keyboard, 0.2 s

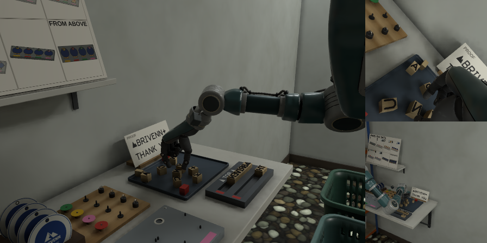R -28 366 788, 0 100 1, -95 0 32, 18, tips 14 24 124, 15 69 126, 7 44 74, -10 40 66, -22 39 59. Base. Camera 412, -1 29 96, 100 3 0

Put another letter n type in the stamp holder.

> f1 s1 x1
